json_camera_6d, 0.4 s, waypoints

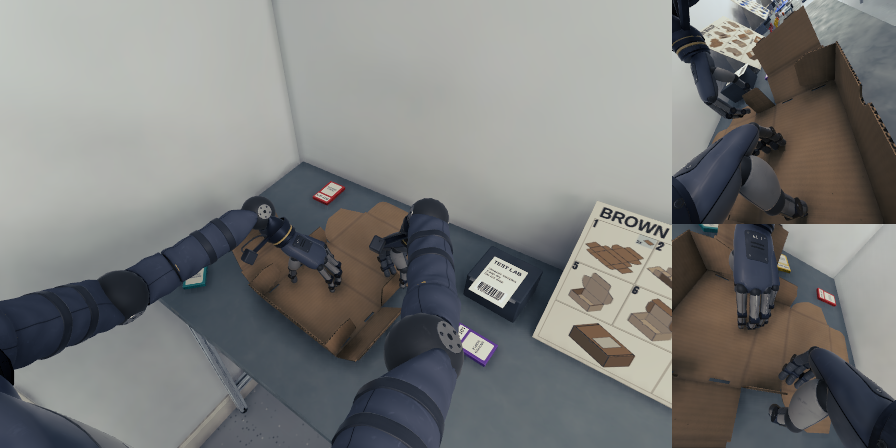R 134 119 942, 14 85 50, -45 -40 80, 37, tips 15 21 124, 21 73 125, 4 73 125, -12 74 122, -27 75 109. L -52 139 1001, 10 71 70, -95 -14 28, 84, tips 16 4 124, 21 -94 126, 5 -95 125, -13 -97 121, -27 -96 107. Base. Camera 1655, -9 -71 -69
{"right": {"position": [0.134, 0.119, 0.942], "rotation": [-0.882, 0.336, -0.331, -0.451, -0.399, 0.798], "gripper": 0.037, "thumb": [0.015, 0.021, 0.124], "index": [0.021, 0.073, 0.125], "middle": [0.004, 0.073, 0.125], "ring": [-0.012, 0.074, 0.122], "little": [-0.027, 0.075, 0.109]}, "left": {"position": [-0.052, 0.139, 1.001], "rotation": [-0.295, 0.693, -0.658, -0.950, -0.139, 0.279], "gripper": 0.084, "thumb": [0.016, 0.004, 0.124], "index": [0.021, -0.094, 0.126], "middle": [0.005, -0.095, 0.125], "ring": [-0.013, -0.097, 0.121], "little": [-0.027, -0.096, 0.107]}, "base": [0.000, 0.000, 0.000]}

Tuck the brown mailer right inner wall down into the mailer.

{"right": {"position": [0.136, 0.118, 0.946], "rotation": [-0.882, 0.334, -0.332, -0.451, -0.397, 0.800], "gripper": 0.027, "thumb": [0.015, 0.025, 0.124], "index": [0.021, 0.068, 0.125], "middle": [0.004, 0.068, 0.125], "ring": [-0.012, 0.068, 0.122], "little": [-0.027, 0.070, 0.109]}, "left": {"position": [-0.055, 0.154, 1.015], "rotation": [-0.295, 0.684, -0.667, -0.952, -0.147, 0.270], "gripper": 0.082, "thumb": [0.015, 0.001, 0.125], "index": [0.021, -0.095, 0.126], "middle": [0.004, -0.096, 0.125], "ring": [-0.013, -0.096, 0.121], "little": [-0.027, -0.097, 0.107]}, "base": [0.000, 0.000, 0.000]}
